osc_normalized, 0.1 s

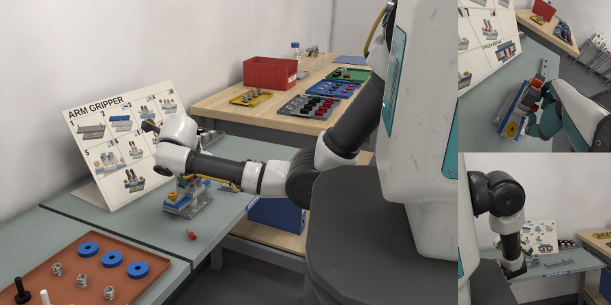R 470 -416 88, 18 -5 -98, -27 -96 0, 16, tips 17 25 107, 17 67 107, 7 44 71, -10 40 64, -22 40 57. Base. Camera 139 462 591, 23 -88 -41, -97 -24 -1

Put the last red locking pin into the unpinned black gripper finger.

[-0.007, 0.003, 0.000, 0.000, 0.000, 0.000, 0.66, 0.000, 0.000, 0.000, 0.000, 0.000, 0.000, 0.000, 0.000, 0.000, 0.000, 0.000, 0.009, -0.001, 0.000, 0.010, 0.000, 0.000, 0.000]
